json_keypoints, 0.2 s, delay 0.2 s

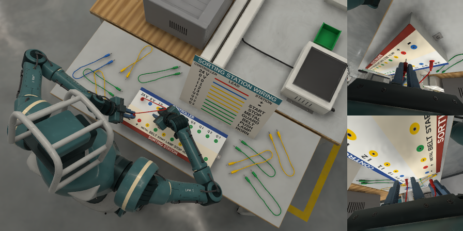R 381 -83 118, 17 61 -78, -96 28 1, 30. L 315 19 113, 32 -55 -77, 87 50 0, 11. Base. Camera 41 -345 1511, 25 13 -96, 49 -87 1
{"right": {"points": [360.0, -155.6, 211.0, 404.6, -90.0, 117.6, 356.7, -75.9, 118.0]}, "left": {"points": [276.6, 85.3, 205.6, 328.2, 26.7, 113.2, 301.7, 11.4, 113.2]}, "base": [0.0, 0.0, 0.000]}

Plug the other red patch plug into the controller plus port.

{"right": {"points": [354.8, -162.7, 213.4, 399.9, -99.4, 118.6, 352.2, -84.8, 118.8]}, "left": {"points": [276.1, 80.6, 200.9, 323.9, 19.6, 108.8, 306.7, 9.6, 108.7]}}
